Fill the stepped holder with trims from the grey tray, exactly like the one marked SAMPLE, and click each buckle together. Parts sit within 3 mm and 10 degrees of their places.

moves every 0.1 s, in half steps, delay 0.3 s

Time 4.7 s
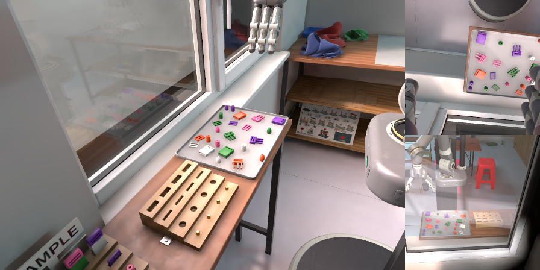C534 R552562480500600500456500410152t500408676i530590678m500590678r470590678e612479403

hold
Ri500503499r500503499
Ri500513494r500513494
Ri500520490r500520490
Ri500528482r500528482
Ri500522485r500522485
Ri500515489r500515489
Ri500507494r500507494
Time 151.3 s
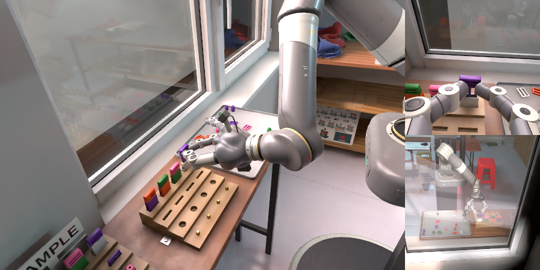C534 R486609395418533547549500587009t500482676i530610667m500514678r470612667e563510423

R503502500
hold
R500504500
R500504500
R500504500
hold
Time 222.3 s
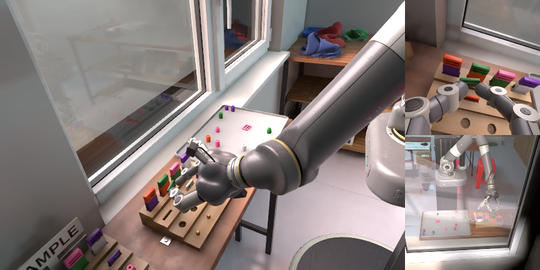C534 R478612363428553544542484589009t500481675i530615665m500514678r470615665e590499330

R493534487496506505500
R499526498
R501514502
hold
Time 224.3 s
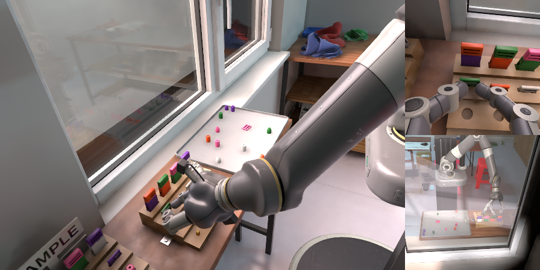C534 R475621357432561541549496587009t500481675i530615665m500514678r470615665e585502330

R500502500
R500504500
R500504500
R500504500
R500504500
R500504500
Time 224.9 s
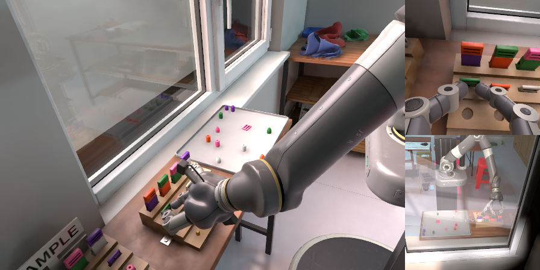C534 R475621357432562541549496587009t500481675i530615665m500514678r470615665e585502330

hold
R500502500
hold
R500502500
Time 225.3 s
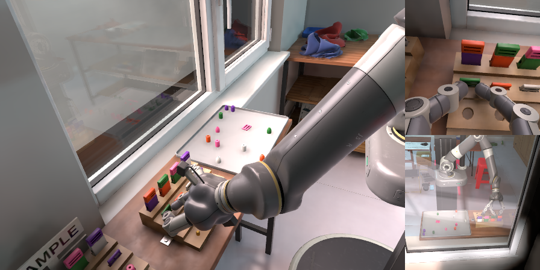C534 R475622356432561541549496587009t500481675i530615665m500514678r470615665e584503329

hold
hold
hold
Rm500498499r500501500
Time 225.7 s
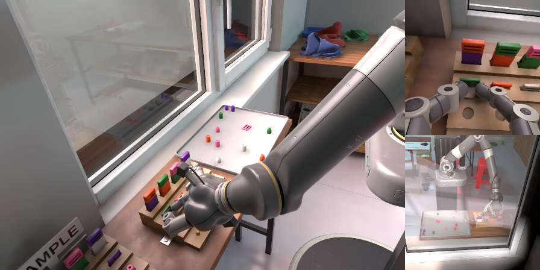C534 R475623356432561541549496587009t500481675i530615665m500514678r470615665e584503329

Rt500499500i500504497m500501499r500505497
Rt500497500i500508494m500505500r500508494
Rt500496500i500509493m500506500r500507494
hold
Rr500504496
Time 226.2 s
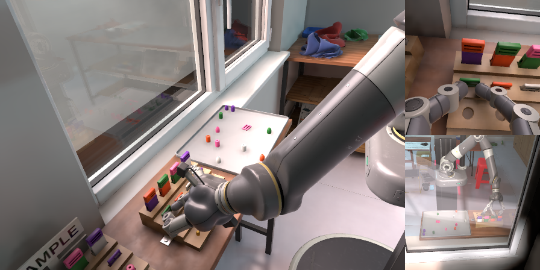C534 R475622356432561541549496587010t500481675i530618662m500515677r470619662e584503329

R500498500i500501499r500502498
R502496499
R504492499r500503497
R509486499
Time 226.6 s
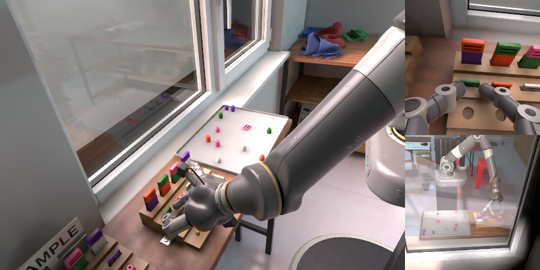C534 R475622356432561541549496587019t500478675i530624657m500520678r470622659e584503329

R508478497
R507474495
R504478499
hold
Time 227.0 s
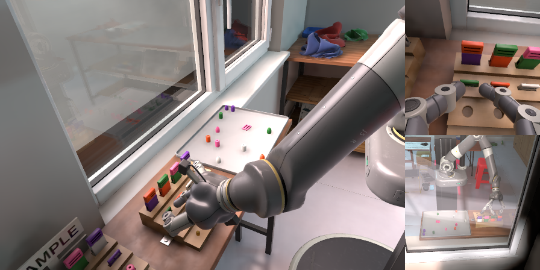C534 R476619356432561541549496587019t500478675i530625657m500520678r470622659e586501331

R500498500
hold
hold
R502482506499500498500
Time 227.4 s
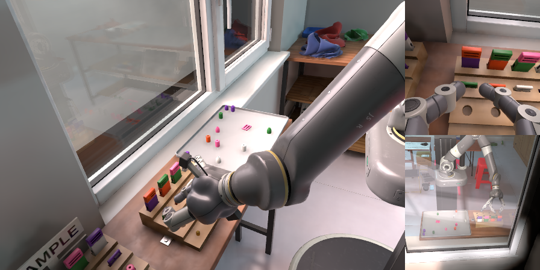C534 R477616355432562541549496587019t500478675i530625657m500520678r470622659e588499333

R504466516497500495500m500501500
R515468541493502490500
R524478564490504485500t500499500m500502500
R528482576489504481500
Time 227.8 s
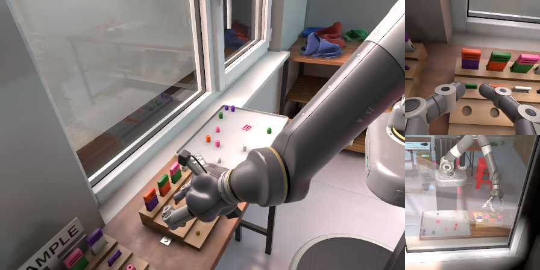C534 R478612358434564540549497587019t500478675i530625657m500520678r470622659e589495338

R529482582488504479500t500498500m500502500
R531480584486504478500
R531480584486504478500t500498500
R529480585488504479500
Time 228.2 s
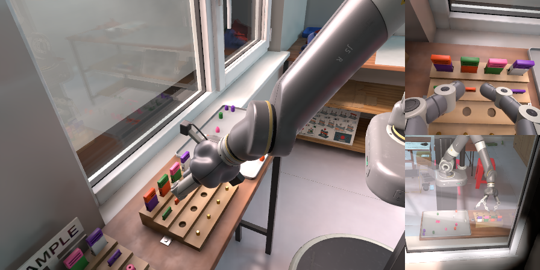C534 R483608373443574536551497586022t500477675i530625657m500522678r470622659e591486356

R527482582488504479500m500501500
R520488562490502483500
R512496541493502487500
R508498531496502491500
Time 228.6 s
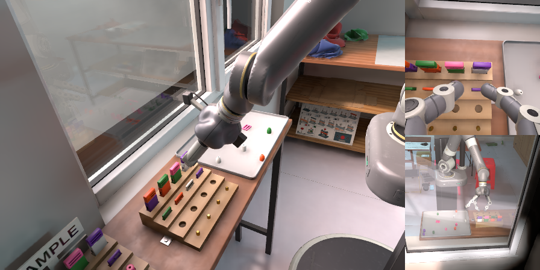C534 R490604391457585530553498585024t500475676i530625657m500523678r470622659e595481373

R508498531496502491500
R509498533494502492500
R506500533495502493500
R503504528495502493500
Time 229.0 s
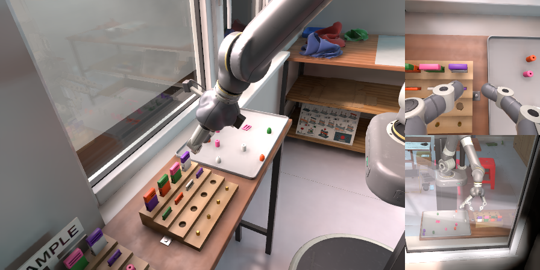C534 R493604399464589526554497584025t500475676i530625657m500523678r470622659e596481378

R502506523497502492500e489504543
R501506526497500492500e490504544
R501506526495500493500e491504539
R502506523495502493500e491506536
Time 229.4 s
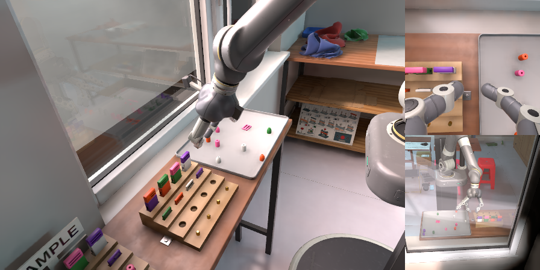C534 R494604405469592524555497583025t500475676i530625657m500523678r470622659e594481384

R501508522495502493500e490506534
R500508524495502493500e490508537
R501508532494502492500e488510548
R500512542493502490500e486514557
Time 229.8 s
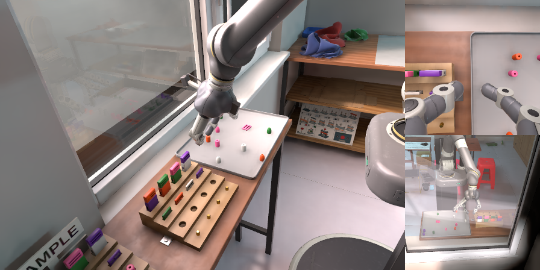C534 R495606410474594521556497583025t500475676i530625657m500523678r470622659e592482392

R500512544493502490500e484518560
R501512546493502487500e485522565
R502516560491502484500e483534583
R503522576487504482500e481546600
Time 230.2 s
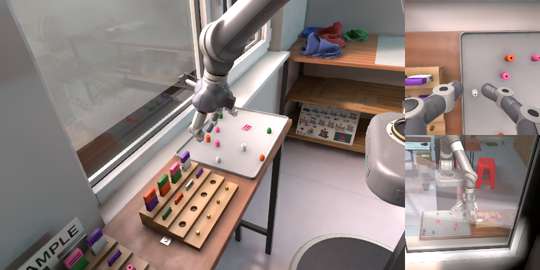C534 R495608419481597517557497582025t500475676i530625657m500523678r470622659e589485404

R503528586486504480500e478558607
R503532584488504479500e477568605
R502540560491504484500e480568588
R498548536496502491500e486560569
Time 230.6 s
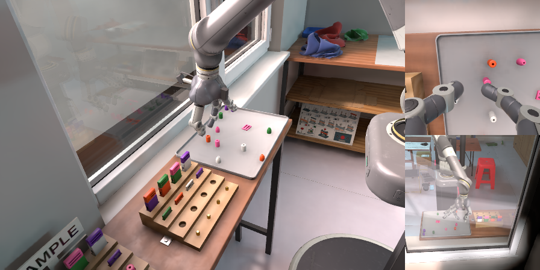C534 R496613434494599509558496581025t500475676i530625657m500523678r470622659e585495425

R499542516498500497500e492548550
R498532504e497532534
R500518500e498516518
Re499504506
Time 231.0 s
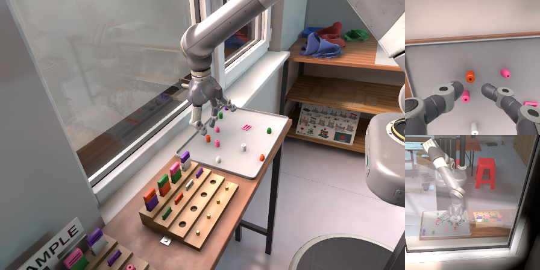C534 R496623444503600503559495581025t500475676i530625657m500523678r470622659e582508441

hold
hold
R499502498e498506504
R498508494502500499500e499510508
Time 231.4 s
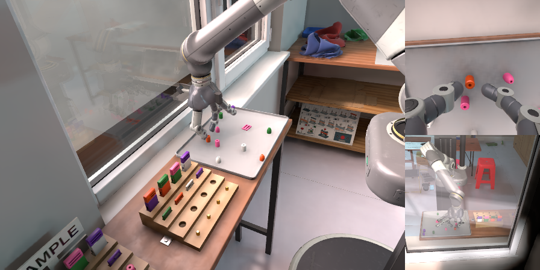C534 R496624444503600504559495581025t500475676i530625657m500523678r470622659e582511444

R497512495e497514512
R498514497e498514511
R500514500e499510508
R500512500e499506506
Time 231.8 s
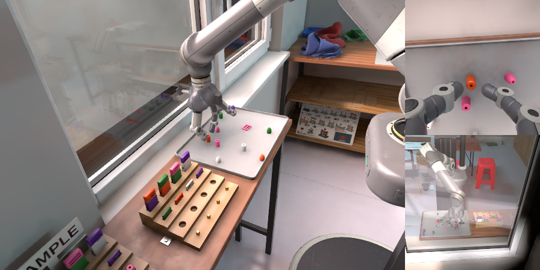C534 R496626443503600504559495581025t500475676i530625657m500523678r470622659e581513446

R500510500e500504503
R500508500e498504501
R500504500e500502500
Re501500502
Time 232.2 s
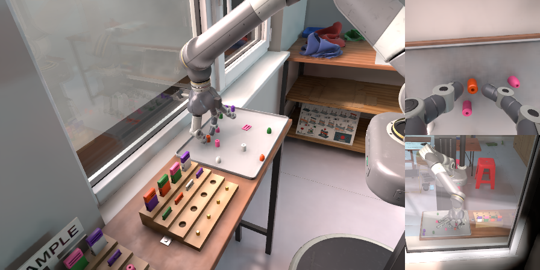C534 R496629443503600504559494580025t500475676i530625657m500523678r470622659e581515447

hold
Rt500504500m500496500r500503497
hold
Rt500504500m500496500
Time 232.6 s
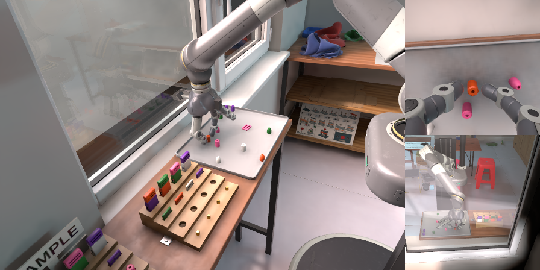C534 R496629443503600504559494580025t500475676i530625657m500523678r470622659e581515447

Rt500504500m500495500r500503497
Rt500504500
Rt500504500m500495500
Rt500501500m500499500
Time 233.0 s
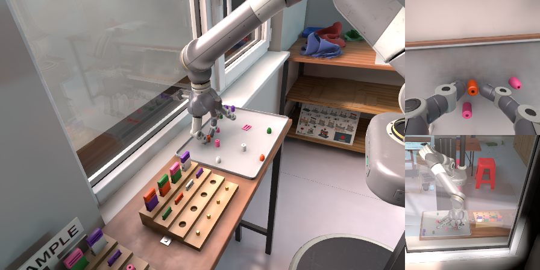C534 R496629443503600504559495580015t500480675i530625657m500518678r470621660e581515447

Ri500498502m500498499r500503498
Ri500496503r500501499
Rt500502500m500496499
Ri500497502m500497499r500498501
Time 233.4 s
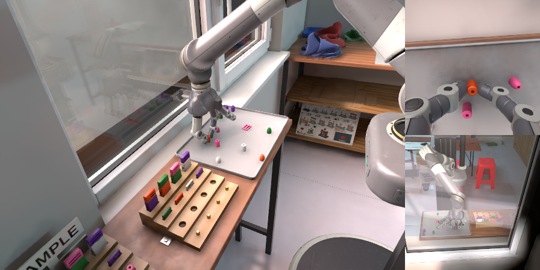C534 R496629443503600504559495580013t500480676i530624657m500517678r470622660e581515447

Ri500497503r500497503
Rt500502499r500496503
R500494500
R500482500i500500499r500498501
R501466494
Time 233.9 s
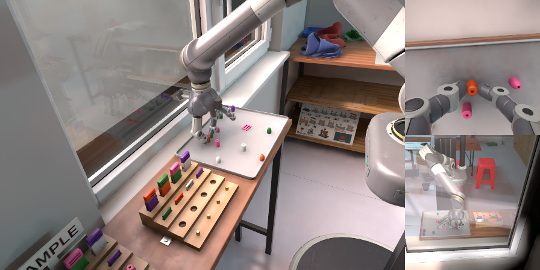C534 R496629443503600504559495580013t500481676i530620661m500517678r470620661e581515447

R501452487
R507452468
R515464442
R523474422500500500500e515474480
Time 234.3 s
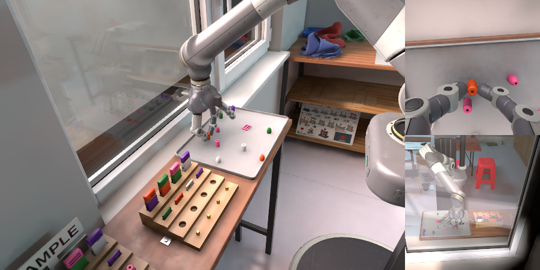C534 R496622441503600504559495580012t500481676i530615665m500517678r470617663e583511445

R524478414e513482488
R524480414e506478478
R521480413e504472468
R519482410e499474464
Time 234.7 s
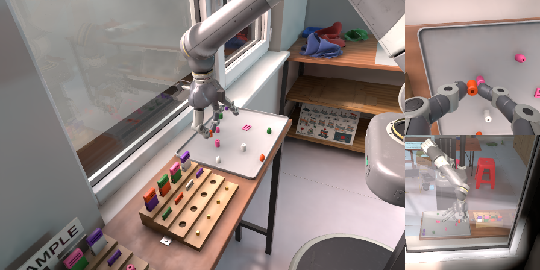C534 R499616428503600505559495580012t500481676i530615665m500517678r470617663e586505440

R515484411e492488479
R500490414e479506491
R479496416e458514483
R464502415e444516474
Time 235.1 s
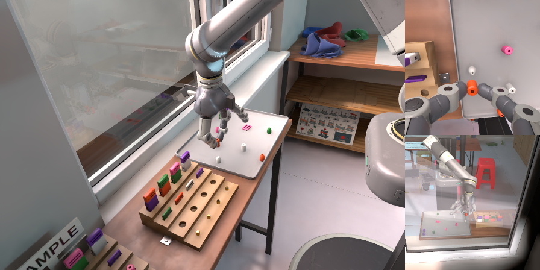C534 R504612408503600505559494580012t500481676i530615665m500517678r470617663e586500433

R456504418
R455508419
R455510419
R456508418
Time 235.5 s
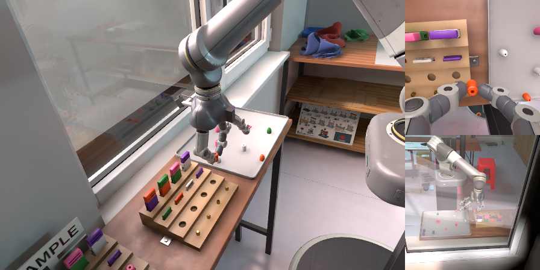C534 R498611389503600505559494580012t500481676i530615665m500517678r470617663e574503428

R456504418
R456504418e443540465
R457506420e445548471
R465516434e453540469
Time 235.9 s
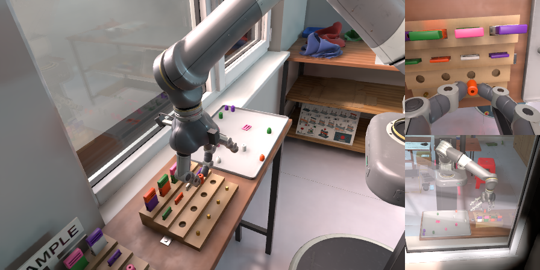C534 R487613369504600505559494580012t500481676i530615665m500517678r470617663e561509418

R476530453
R487536475
R494532492
R497520500
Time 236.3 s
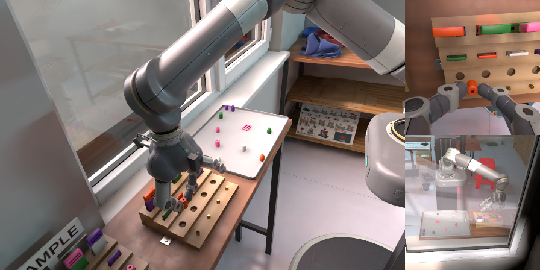C534 R479616355504600505559494580012t500481676i530615665m500517678r470617663e549518411

hold
hold
hold
hold
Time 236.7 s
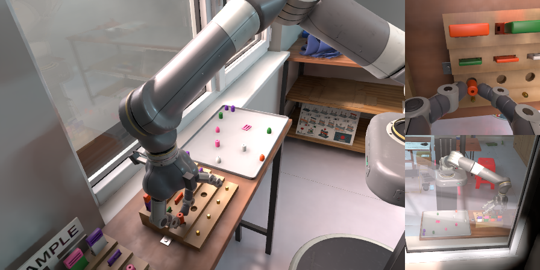C534 R478622353503600505559494580012t500481676i530615665m500517678r470617663e547521410

hold
R503502500
R504506502
R502506503
R501506502
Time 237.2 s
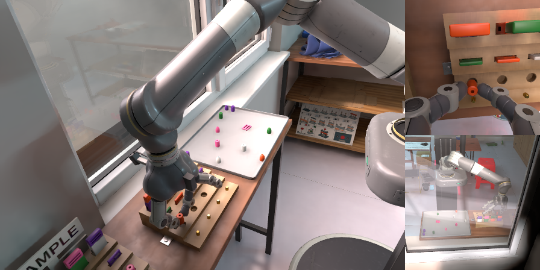C534 R478622353503600504559495580012t500481676i530615665m500517678r470617663e548521410

R502506499
R502506499
R500506500
hold
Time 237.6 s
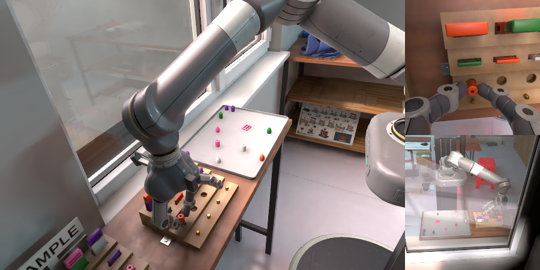C534 R478623353503600504559495580012t500481676i530615665m500517678r470617663e547521411

R500502500
R500502500
hold
hold
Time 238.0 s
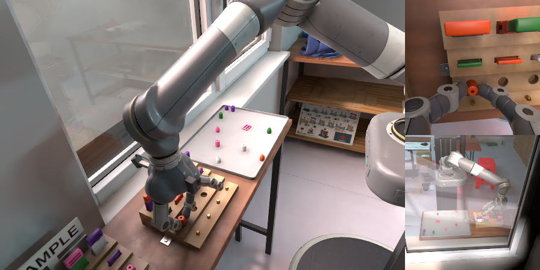C534 R478624353503600504559495580012t500481676i530615665m500517678r470617663e547522411

hold
Rt500501500i500503498m500499500
Rt500501500i500501500m500499500
Rt500498500m500502500
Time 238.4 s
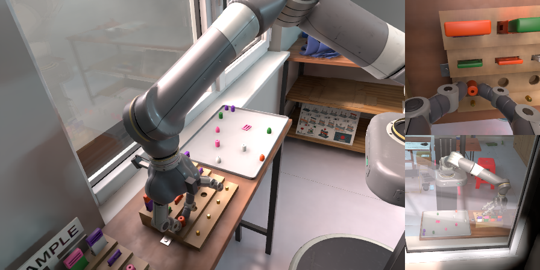C534 R478625353503600504559495580012t500481676i530615665m500517678r470617663e547522411

Rt500497500m500503500
Rt500495500i500498501m500504500
Ri500499501m500504500r500501499
Ri500506496r500504497
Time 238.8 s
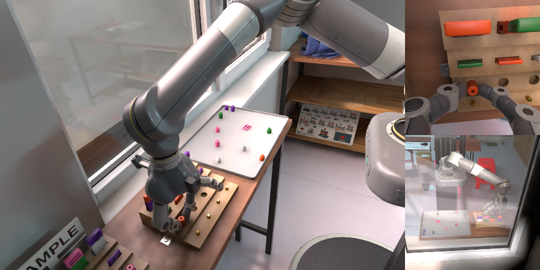C534 R478624353503600504559495580015t500480676i530615665m500518678r470617663e547522411

Ri500509493r500505496
Ri500508493r500505496
Rr500504497
R500498500i500504496
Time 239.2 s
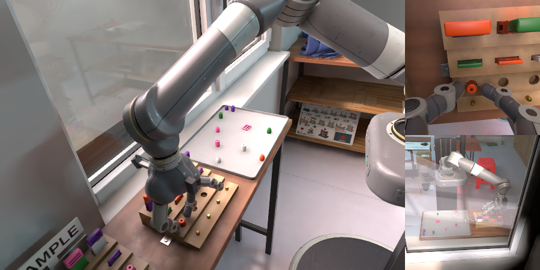C534 R478624353503600504559495580023t500476676i530619662m500522678r470620660e547522411

R500496500i500505496
R500490500
R502482499
R503478500i500501499
R503476500
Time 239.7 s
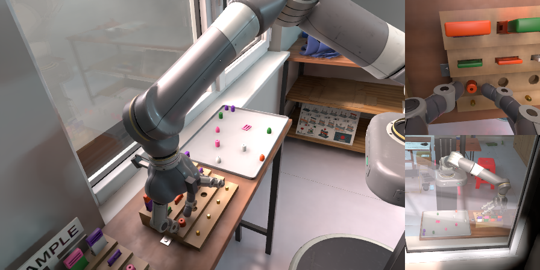C534 R478624353503600504559495580023t500476676i530622659m500522678r470625657e547521410

R501482502
R500492500
hold
R500500500
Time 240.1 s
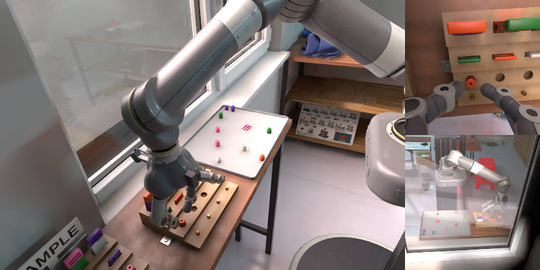C534 R479619353503600504559495580023t500476676i530625657m500522678r470624657e549519410

hold
R502490503
R505474511
R512470531
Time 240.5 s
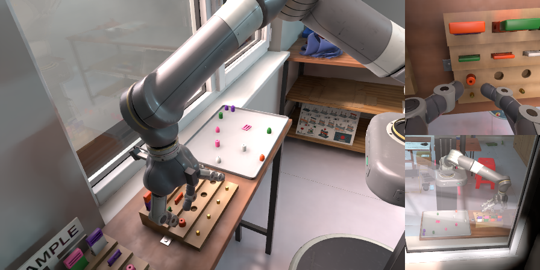C534 R479619353503600504559495580023t500476676i530625657m500522678r470624657e549519410

R522480555
R531490574500500500500t500499500m500501500e543480553
R535492580
R538490584
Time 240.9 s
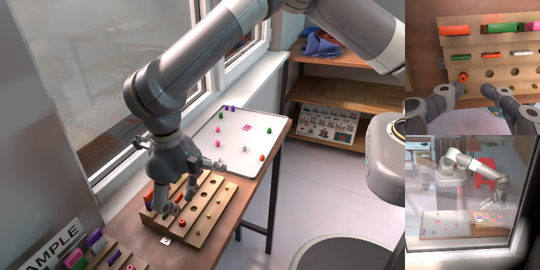C534 R482613362502600505559495580023t500476676i530625657m500522678r470624657e554514415

R539490585
R537492586
R535492586
R532492585e551490544
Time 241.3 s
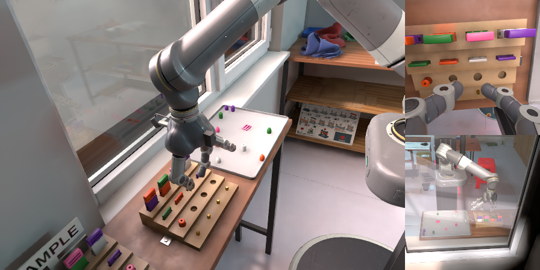C534 R490612378502600505559495580025t500475676i530625657m500523678r470624657e566509426

R529496588e547498545
R522502592
R515508593
R511512591
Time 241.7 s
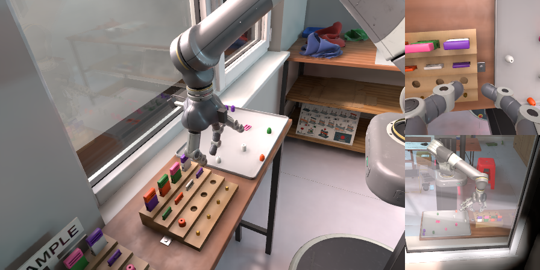C534 R498610401502600504559495581025t500475676i530625657m500523678r470624657e579506436

R510512589
R511512588
R513514587e528520536
R509524575
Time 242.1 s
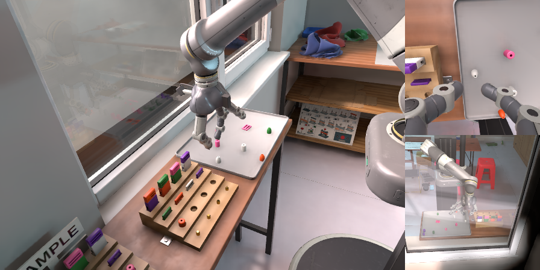C534 R501612419503600504559495581025t500475676i530625657m500523678r470624657e587508444

R504538554
R500542527
R499536508
R498524501
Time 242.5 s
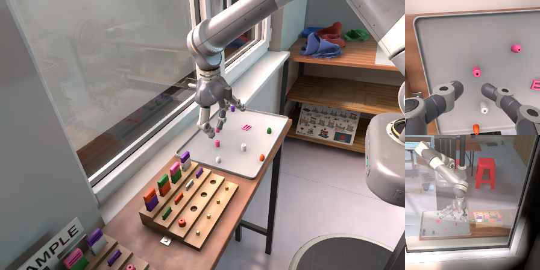C534 R503618435503600504559495581025t500475676i530625657m500523678r470624657e591513451

R500512500
hold
hold
hold
